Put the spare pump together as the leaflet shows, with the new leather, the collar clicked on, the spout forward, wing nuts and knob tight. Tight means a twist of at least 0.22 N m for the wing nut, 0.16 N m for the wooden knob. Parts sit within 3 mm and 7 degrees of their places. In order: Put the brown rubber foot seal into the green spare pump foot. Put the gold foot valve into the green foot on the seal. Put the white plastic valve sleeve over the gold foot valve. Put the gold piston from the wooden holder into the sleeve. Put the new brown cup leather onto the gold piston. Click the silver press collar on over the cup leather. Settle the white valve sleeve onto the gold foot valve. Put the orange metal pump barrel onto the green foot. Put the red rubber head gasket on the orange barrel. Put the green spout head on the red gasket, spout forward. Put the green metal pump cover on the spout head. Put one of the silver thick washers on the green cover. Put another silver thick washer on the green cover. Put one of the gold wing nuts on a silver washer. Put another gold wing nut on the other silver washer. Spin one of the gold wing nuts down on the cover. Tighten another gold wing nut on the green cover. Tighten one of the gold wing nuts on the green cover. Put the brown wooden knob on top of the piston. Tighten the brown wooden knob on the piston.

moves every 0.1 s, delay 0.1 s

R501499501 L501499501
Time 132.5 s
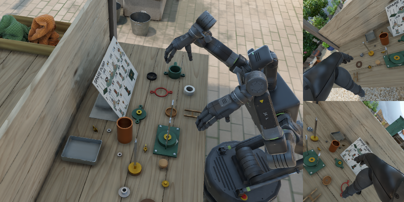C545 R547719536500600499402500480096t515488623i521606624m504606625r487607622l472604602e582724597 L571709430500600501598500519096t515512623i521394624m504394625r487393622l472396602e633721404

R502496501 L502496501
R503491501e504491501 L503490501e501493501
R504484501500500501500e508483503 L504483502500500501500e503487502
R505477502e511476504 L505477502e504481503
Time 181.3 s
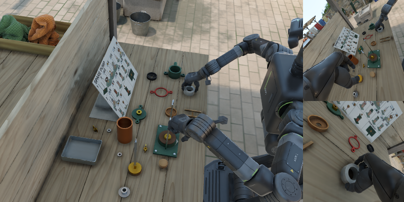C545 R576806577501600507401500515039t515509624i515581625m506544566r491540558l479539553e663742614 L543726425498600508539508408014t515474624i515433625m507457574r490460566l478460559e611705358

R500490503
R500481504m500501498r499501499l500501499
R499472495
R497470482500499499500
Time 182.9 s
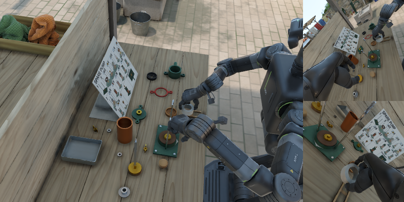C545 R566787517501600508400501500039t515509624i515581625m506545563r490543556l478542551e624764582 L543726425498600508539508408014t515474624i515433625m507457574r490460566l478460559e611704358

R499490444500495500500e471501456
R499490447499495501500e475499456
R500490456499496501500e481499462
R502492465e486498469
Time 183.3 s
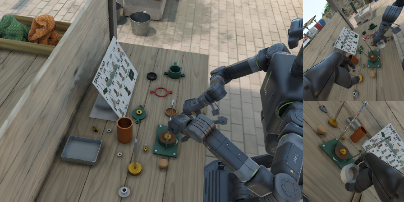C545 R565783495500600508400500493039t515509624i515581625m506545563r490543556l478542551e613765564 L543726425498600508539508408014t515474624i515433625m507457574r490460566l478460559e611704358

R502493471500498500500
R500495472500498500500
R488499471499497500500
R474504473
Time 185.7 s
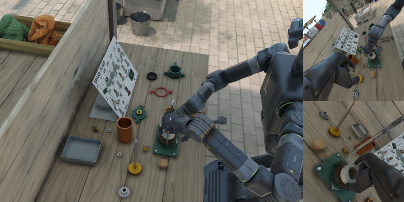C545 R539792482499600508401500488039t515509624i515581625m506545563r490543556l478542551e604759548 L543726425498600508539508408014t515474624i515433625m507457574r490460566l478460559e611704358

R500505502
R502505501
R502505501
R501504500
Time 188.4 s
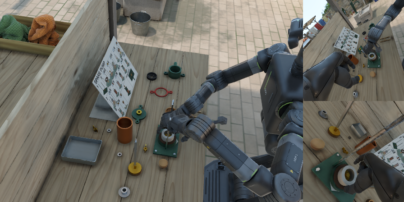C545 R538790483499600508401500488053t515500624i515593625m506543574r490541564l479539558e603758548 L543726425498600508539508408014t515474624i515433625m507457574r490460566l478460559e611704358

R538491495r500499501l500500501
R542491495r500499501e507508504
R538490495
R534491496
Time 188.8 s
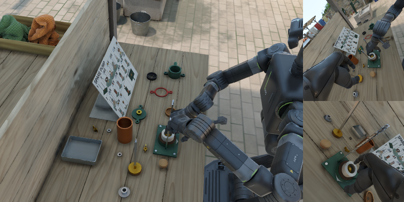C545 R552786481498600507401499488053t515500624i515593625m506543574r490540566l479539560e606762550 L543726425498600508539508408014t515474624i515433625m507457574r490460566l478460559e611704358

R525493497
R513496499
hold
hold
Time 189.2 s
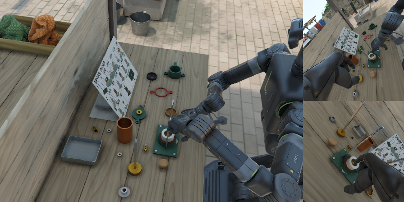C545 R560784480499600508401499488053t515500624i515593625m506543574r490540566l479539560e607763549 L543726425498600508539508408014t515474624i515433625m507457574r490460566l478460559e611704358

hold
hold
R504493511499497501500
R506486522499493501500
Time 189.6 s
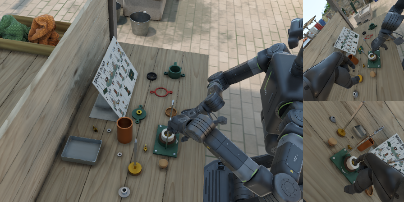C545 R560784480499600508401500488053t515500624i515593625m506543574r490540566l479539560e607763551 L543726425498600508539508408014t515474624i515433625m507457574r490460566l478460559e611704358

R507479534499490501500
R506474542499489501500
R506471547499489501500e508486549
R506469549499489501500
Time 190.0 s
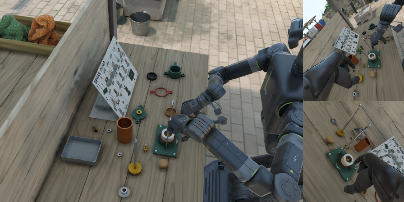C545 R562775494496600506403498475053t515500624i515593625m506543574r490540566l479539560e610760567 L543726425498600508539508408014t515474624i515433625m507457574r490460566l478460559e611704358

R506467549499489501500
R506469548499489501500
R505469548499490501500
R503468549498490501500
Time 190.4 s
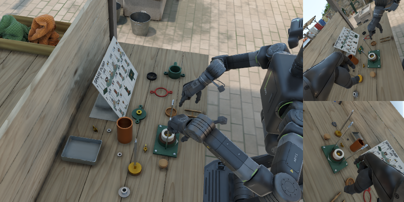C545 R564763513494600504408495460053t515500624i515593625m506543574r490540566l479539560e617752586 L543726425498600508539508408014t515474624i515433625m507457574r490460566l478460559e611704358

R503468549498490500500
R503469549498491500500
R503470549498491500500
R502471550498491500500
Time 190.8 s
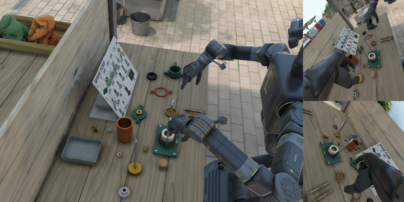C545 R564751531492600501414494449053t515500624i515593625m506543574r490540566l479539560e624746598 L543726425498600508539508408014t515474624i515433625m507457574r490460566l478460559e611704358

R501471550499490499500
R500471550499490499500
R502472550498490499500
R503473550498490499500
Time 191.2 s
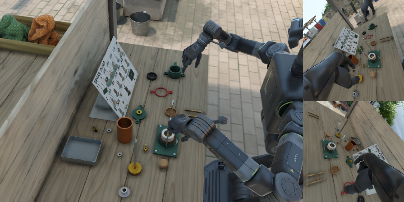C545 R564740551493600498422493438053t515500624i515593625m506543574r490540566l479539560e633737608 L543726425498600508539508408014t515474624i515433625m507457574r490460566l478460559e611704358

R504475548498491499500
R504477544499491500500
R504481536499492500500
R504486526499493500500
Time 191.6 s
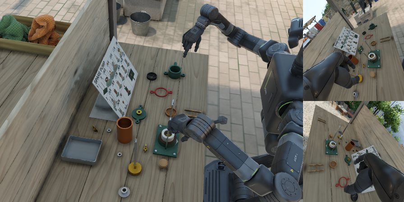C545 R565728572494600494432491427053t515500624i515593625m506543574r490540566l479539560e639730613 L543726425498600508539508408014t515474624i515433625m507457574r490460566l478460559e611704358

R502492514
R501497505
hold
hold
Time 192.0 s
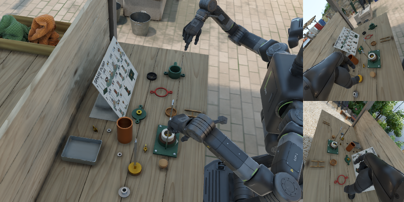C545 R566726577495600492435491424053t515500624i515593625m506543574r490540566l479539560e639729614 L543726425498600508539508408014t515474624i515433625m507457574r490460566l478460559e611704358

hold
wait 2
R500500499
hold
hold
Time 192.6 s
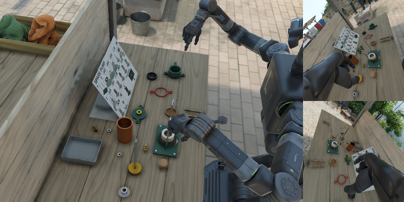C545 R566726577495600493435491424053t515500624i515593625m506543574r490540566l479539560e639729614 L543726425498600508539508408014t515474624i515433625m507457574r490460566l478460559e611704358

R501499500
hold
B500499500
B501491500
B502477500
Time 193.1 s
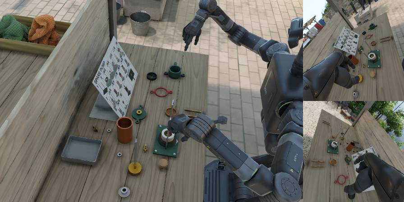C545 R566726577495600493435491424053t515500624i515593625m506543574r490540566l479539560e639729615 L543726426498600509539509408014t515474624i515433625m507457574r490460566l478460559e611704359

B504462500
B504454500
B504454500
B503462501
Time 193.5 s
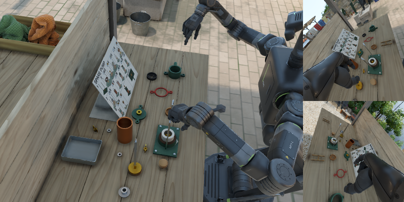C545 R567727597495600492435491425053t515500624i515593625m506543574r490540566l479539560e640729632 L544725446498600508539508408014t515474624i515433625m507457574r490460566l478460559e611704377

B502478501
hold
hold
hold
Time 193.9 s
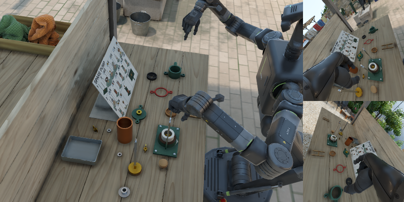C545 R567726600495600493435491424053t515500624i515593625m506543574r490540566l479539560e639729638 L544726449498600508539508408014t515474624i515433625m507457574r490460566l478460559e613705382

hold
hold
hold
hold
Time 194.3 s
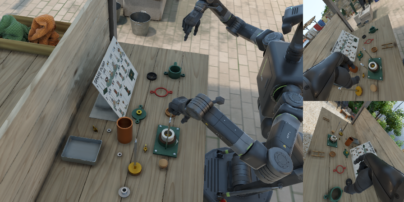C545 R567726601495600493435491424053t515500624i515593625m506543574r490540566l479539560e640729637 L544726449498600508539508408014t515474624i515433625m507457574r490460566l478460559e612704382

hold
hold
Lt500501500i500498500m500500501
Lt499509502i500489502m499499510
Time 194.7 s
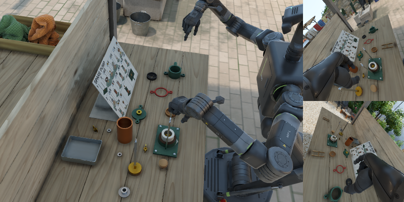C545 R567726601495600493435491424053t515500624i515593625m506543574r490540566l479539560e640729638 L544726449498600508539508408014t515474624i515432625m507457574r490460566l478460559e612704382

Lt499523502i501476502m498486535
Lt500531500i504470499m498458547
Lt501529497i507478498m499446538
Li506485497m502457515
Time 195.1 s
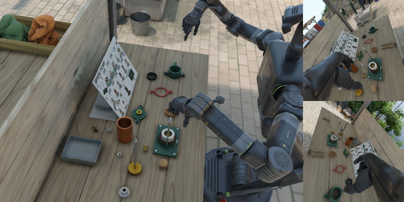C545 R567726601495600492435491424053t515500624i515593625m506543574r490540566l479539560e640729638 L544726449498600508539508408068t515500626i518404627m504431619r490460566l478460559e612704382

Lt500508498i505493499m502474502
Li502497499
hold
L500500502500498499500t500495501i500508501m500508499
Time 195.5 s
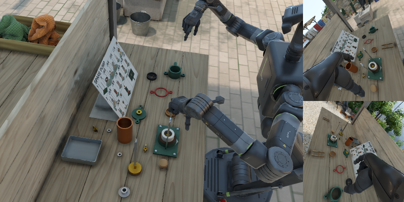C545 R567726601495600493435491424053t515500624i515593625m506543574r490540566l479539560e640729638 L544726449498600508539508408096t515512623i524394624m506395626r490460566l478460559e612704382

L498502505501495497500t500489501i500514501m500511499
L494504509503491495500t500487501i500514501m500511500
L491507512504488493500t500487500i500511500m500511500
L488510514506486491500t500488500i500512500m500512500
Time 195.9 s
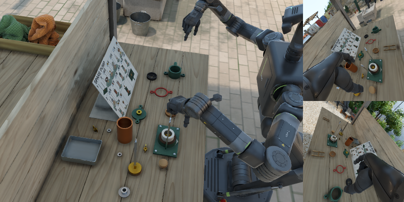C545 R567726601495600493435491424053t515500624i515593625m506543574r490540566l479539560e640729638 L543727452502599511547508412078t515500624i524409626m506406625r490460566l478460559e611704382

L487514513508485490500t500487500i500511500m500512500
L486517511509485490500t500487500i500511500m500512500
L486518508510486491500t500489500i500505500m500511500
L486519506512487491500t500497500i500505500m500505500
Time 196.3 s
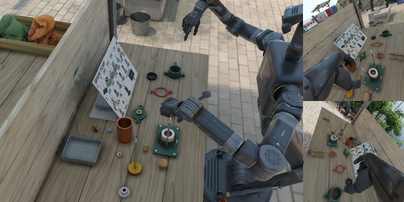C545 R567726601495600493435491424053t515500624i515593625m506543574r490540566l479539560e640729638 L537733458513596523565509425047t515484624i524423626m506422625r490460566l478460559e608706384

L487519503513488492500t500498500i500504500m500504500
R501499500 L488520500514488492500t500501500i500501500m501500500
L489520498514488493500t500493499i500503499m500504499r500500499
L490520496514487493500t500498500i500501500m500501500r500500499
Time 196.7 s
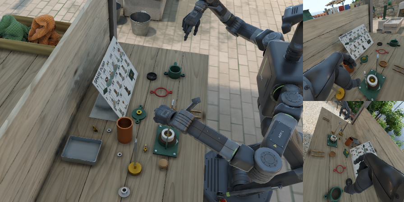C545 R567726601495600493435491424053t515500624i515593625m506543574r490540566l479539560e640729638 L532741460518588543579513440040t515481624i524426626m507427625r490460566l478460559e608710385

L491519494514487494500t500495500i500503500m500502500
L493519492514487495500t501490498i500506499m500505499r500500498l500500498
L494519492514487495500t500501500i500499500m500499500r500500501l500501500
L495518491513486496500r500500501
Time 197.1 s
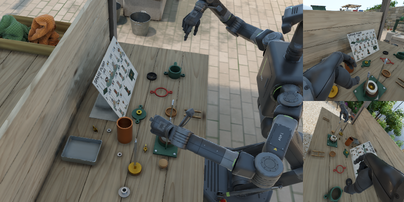C545 R567726601495600492435491424053t515500624i515593625m506543574r490540566l479539560e640729638 L528749458516576563589517458027t516473623i523432625m506431624r490460565l478460558e611715383

L496518490512485496500t499506501
L497518490511484497500i500499500
L497518490511483497500
L498516490510483498500
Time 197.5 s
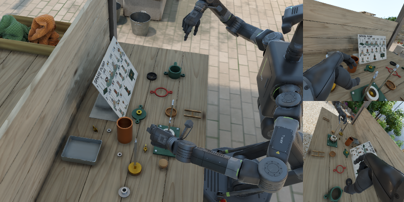C545 R567726601495600493435491424053t515500624i515593625m506543574r490540566l479539560e640729638 L526756455504564577597517481036t515478624i524428625m506428625r490460566l478461559e616718381

L498516489509482498500
L499515490508482498500
L500514490508482498500
L500514490507481499500
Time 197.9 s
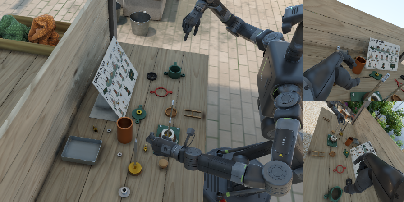C545 R567726601495600493435491424053t515500624i515593625m506543574r490540566l479539560e640729638 L524762451486553583599515508036t515479624i523428625m506427625r490460566l478461559e621720379

L500514490506481499500
L500514491506481499500
L500513491506481500500
L501513492506481500500
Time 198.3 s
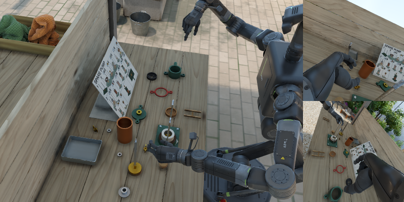C545 R567726601495600493435491424053t515500624i515593625m506543574r490540566l479539560e640729638 L522768446464546581593512535036t515479624i523428625m506427625r490460566l478461559e625723378

L501511492506481500500
L500511493505481500500
L500511493505481500500
L500512494505480501500
